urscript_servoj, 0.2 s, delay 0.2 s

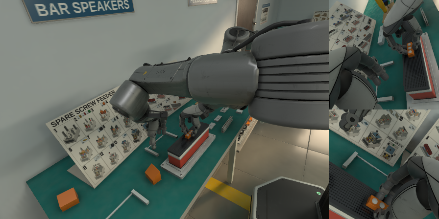R joints 98 4 -96 92 60 -88 128, 571 214 107, 3 -1 -100, 97 -25 3, 12, tips 16 37 133, 25 65 135, 7 66 134, -11 47 61. L joints 89 78 -94 91 138 -56 -64, 634 364 176, -1 0 -100, -21 98 0, 65, tips 12 -11 134, 26 -91 136, 7 -91 135, -11 -43 71. Torso joints 642. Base. Camera 354 772 565, 44 -75 -49, -89 -45 -11
servoj([1.7154, 0.0616, -1.6794, 1.5996, 1.0480, -1.5280, 2.2400]) # right
rq_move(224) # right
set_thumb([0.016, 0.037, 0.133]) # right
set_index([0.025, 0.065, 0.135]) # right
set_middle([0.007, 0.066, 0.134]) # right
set_ring([-0.011, 0.047, 0.061]) # right
servoj([1.5472, 1.3634, -1.6388, 1.5849, 2.4142, -0.9815, -1.1244]) # left
rq_move(96) # left
set_thumb([0.012, -0.011, 0.134]) # left
set_index([0.026, -0.091, 0.136]) # left
set_middle([0.007, -0.091, 0.135]) # left
set_ring([-0.011, -0.043, 0.071]) # left
set_torso([0.642])
set_base([0.000, 0.000, 0.0000])

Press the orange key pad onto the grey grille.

servoj([1.7175, 0.0599, -1.6748, 1.5992, 1.0536, -1.5367, 2.2460]) # right
rq_move(255) # right
set_thumb([0.016, 0.043, 0.132]) # right
set_index([0.025, 0.062, 0.134]) # right
set_middle([0.007, 0.064, 0.133]) # right
servoj([1.5486, 1.3639, -1.6379, 1.5843, 2.4146, -0.9825, -1.1245]) # left
set_thumb([0.012, -0.010, 0.134]) # left
set_middle([0.007, -0.092, 0.135]) # left
set_ring([-0.011, -0.043, 0.070]) # left
